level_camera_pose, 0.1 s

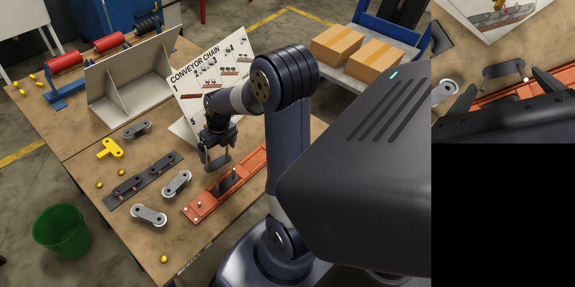R 6 790 621, 0 100 0, 82 0 58, 110. Base. Camera 858, 0 77 64, 100 0 0
R502698405500600500582500558110 B500500500

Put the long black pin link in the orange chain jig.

R502699405500600500582500558110
